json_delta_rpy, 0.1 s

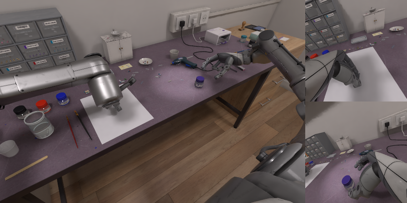R 534 -633 819, 7 82 -57, 100 -8 0, 69, tips 12 8 133, 25 94 136, 7 94 135, -11 43 71. L 601 -168 767, 8 -29 -95, -97 -24 -1, 0, tips 19 -44 123, 19 -59 125, 7 -47 76, -11 -44 67. Camera 125 -48 1229, 62 -39 -68, -53 -85 0

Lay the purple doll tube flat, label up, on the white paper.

{"left": {"position": {"x": -0.1, "y": -0.3, "z": -0.1}, "rotation": {"roll": 1.7, "pitch": 0.9, "yaw": -1.2}}}
